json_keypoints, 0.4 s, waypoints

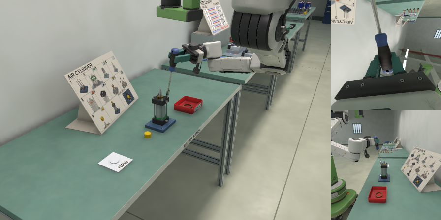R 774 -152 341, 12 99 0, -97 12 -23, 32. Base. Camera -52 676 684, 65 -61 -45, -68 -73 1
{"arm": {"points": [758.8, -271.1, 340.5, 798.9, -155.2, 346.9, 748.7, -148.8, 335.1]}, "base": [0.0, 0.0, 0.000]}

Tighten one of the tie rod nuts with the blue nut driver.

{"arm": {"points": [762.8, -271.4, 337.1, 787.4, -153.6, 339.8, 768.1, -151.1, 335.3]}, "base": [0.1, 0.1, 0.000]}
